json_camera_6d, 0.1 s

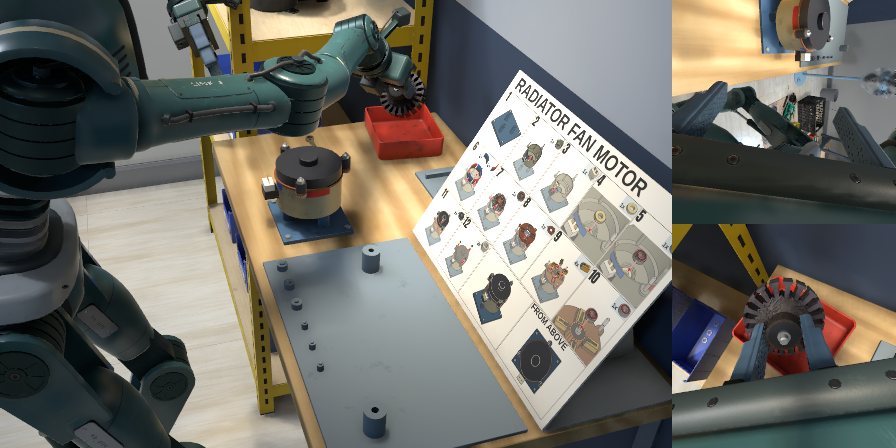R 114 -250 1384, 40 23 89, 83 33 -46, 33. L -205 -257 1291, 40 89 -23, -4 -24 -97, 110. Base. Camera 711, 1 -82 -57
{"right": {"position": [0.114, -0.250, 1.384], "rotation": [0.395, -0.916, 0.064, 0.829, 0.326, -0.456], "gripper": 0.033}, "left": {"position": [-0.205, -0.257, 1.291], "rotation": [0.915, -0.399, 0.056, -0.043, -0.235, -0.971], "gripper": 0.110}, "base": [0.000, 0.000, 0.000]}

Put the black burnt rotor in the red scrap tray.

{"right": {"position": [0.114, -0.250, 1.384], "rotation": [0.393, -0.917, 0.060, 0.828, 0.325, -0.456], "gripper": 0.016}, "left": {"position": [-0.206, -0.257, 1.291], "rotation": [0.915, -0.399, 0.056, -0.043, -0.235, -0.971], "gripper": 0.110}, "base": [0.000, 0.000, 0.000]}
